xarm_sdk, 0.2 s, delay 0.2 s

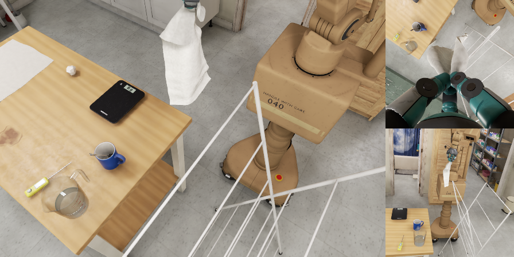R 565 -202 1596, -2 -12 -99, -14 98 -11, 1, tips 0 -8 117, 8 5 119, -13 7 119. Camera 936 63 1855, -45 -32 -84, -57 82 0
arm.set_servo_cartesian([564.7, -202.2, 1596.0, -173.5, -2.2, -172.3])
arm.set_gripper_position(4)
arm.move_thumb(0.0, -7.8, 117.4)
arm.move_index(8.3, 4.8, 118.7)
arm.move_middle(-12.7, 7.3, 118.9)

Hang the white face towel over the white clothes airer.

arm.set_servo_cartesian([568.5, -124.0, 1610.6, -173.5, -3.3, -159.8])
arm.set_gripper_position(0)
arm.move_thumb(0.0, 4.4, 107.0)
arm.move_index(-7.0, -3.8, 104.3)
arm.move_middle(4.0, -2.6, 102.6)
